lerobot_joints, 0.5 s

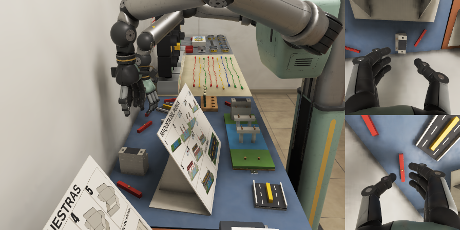R joints 100 17 -124 75 -62 17 0, 618 -150 97, 0 0 -100, -86 51 0, 27, tips 0 -23 145, 23 22 147, 0 22 147, -23 22 147. L joints 118 22 -126 75 -73 31 33, 634 213 264, 0 0 -100, 28 96 0, 52, tips 0 36 145, 23 -34 147, 0 -34 147, -23 -34 147. Torso joints 720. Base. Camera 507 1082 636, -1 -90 -43, -100 2 -3
{"right_j1.pos": 99.8, "right_j2.pos": 17.3, "right_j3.pos": -124.3, "right_j4.pos": 74.9, "right_j5.pos": -61.6, "right_j6.pos": 16.7, "right_j7.pos": -0.1, "right_grip.pos": 22, "right_thumb_x.pos": 0.0, "right_thumb_y.pos": -23.2, "right_thumb_z.pos": 144.6, "right_index_x.pos": 23.0, "right_index_y.pos": 22.0, "right_index_z.pos": 146.8, "right_middle_x.pos": 0.0, "right_middle_y.pos": 21.9, "right_middle_z.pos": 146.9, "right_ring_x.pos": -23.0, "right_ring_y.pos": 22.4, "right_ring_z.pos": 147.0, "left_j1.pos": 117.8, "left_j2.pos": 22.1, "left_j3.pos": -126.3, "left_j4.pos": 75.0, "left_j5.pos": -72.6, "left_j6.pos": 30.9, "left_j7.pos": 33.1, "left_grip.pos": 41, "left_thumb_x.pos": 0.0, "left_thumb_y.pos": 36.0, "left_thumb_z.pos": 144.9, "left_index_x.pos": 23.0, "left_index_y.pos": -34.1, "left_index_z.pos": 146.5, "left_middle_x.pos": 0.0, "left_middle_y.pos": -34.1, "left_middle_z.pos": 146.5, "left_ring_x.pos": -23.0, "left_ring_y.pos": -33.7, "left_ring_z.pos": 146.5, "t1.pos": 719.6, "forward.pos": 0.0, "left.pos": 0.0, "turn_left.pos": 0.0}

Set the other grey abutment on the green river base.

{"right_j1.pos": 94.9, "right_j2.pos": 13.2, "right_j3.pos": -125.3, "right_j4.pos": 67.8, "right_j5.pos": -59.3, "right_j6.pos": 16.4, "right_j7.pos": -1.4, "right_grip.pos": 21, "right_thumb_x.pos": 0.0, "right_thumb_y.pos": -22.5, "right_thumb_z.pos": 143.9, "right_index_x.pos": 23.0, "right_index_y.pos": 22.3, "right_index_z.pos": 146.1, "right_middle_x.pos": 0.0, "right_middle_y.pos": 21.8, "right_middle_z.pos": 147.0, "right_ring_x.pos": -23.0, "right_ring_y.pos": 22.3, "right_ring_z.pos": 147.1, "left_j1.pos": 109.5, "left_j2.pos": 20.6, "left_j3.pos": -126.4, "left_j4.pos": 70.8, "left_j5.pos": -67.7, "left_j6.pos": 26.3, "left_j7.pos": 34.4, "left_grip.pos": 42, "left_thumb_x.pos": 0.0, "left_thumb_y.pos": 35.5, "left_thumb_z.pos": 144.9, "left_index_x.pos": 23.0, "left_index_y.pos": -34.2, "left_index_z.pos": 146.4, "left_middle_x.pos": 0.0, "left_middle_y.pos": -34.2, "left_middle_z.pos": 146.4, "left_ring_x.pos": -23.0, "left_ring_y.pos": -33.8, "left_ring_z.pos": 146.4, "t1.pos": 719.6, "forward.pos": 0.1, "left.pos": 0.0, "turn_left.pos": 0.0}
